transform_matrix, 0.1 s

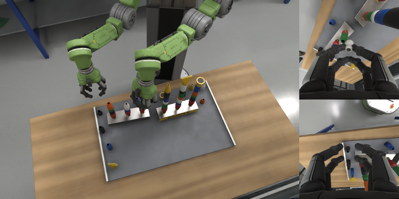R 451 -329 126, 13 4 -99, -30 96 0, 28, tips 18 -22 147, 18 22 147, -18 22 146, -18 -22 146. L 521 -105 191, 12 -7 -99, 54 84 0, 9, tips 18 11 144, 18 -14 146, -18 -4 145, -18 4 145. Base. Camera 902 -55 992, -45 -3 -89, -8 100 1
right matrix: -0.947 -0.296 0.128 0.451 -0.294 0.955 0.039 -0.329 -0.134 0.000 -0.991 0.126; gripper: 0.028; thumb: 0.018 -0.022 0.147; index: 0.018 0.022 0.147; middle: -0.018 0.022 0.146; ring: -0.018 -0.022 0.146
left matrix: -0.833 0.541 0.116 0.521 0.537 0.841 -0.071 -0.105 -0.136 0.003 -0.991 0.191; gripper: 0.009; thumb: 0.018 0.011 0.144; index: 0.018 -0.014 0.146; middle: -0.018 -0.004 0.145; ring: -0.018 0.004 0.145
base: 0.000 0.000 0.000

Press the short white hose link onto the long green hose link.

right matrix: -0.947 -0.296 0.128 0.450 -0.293 0.955 0.039 -0.329 -0.134 0.000 -0.991 0.126; thumb: 0.018 -0.022 0.146; index: 0.018 0.023 0.147; middle: -0.018 0.021 0.146
left matrix: -0.834 0.540 0.115 0.521 0.536 0.842 -0.071 -0.105 -0.135 0.002 -0.991 0.191; gripper: 0.000; thumb: 0.018 -0.021 0.123; index: 0.018 0.036 0.104; middle: -0.018 0.041 0.103; ring: -0.018 -0.041 0.103
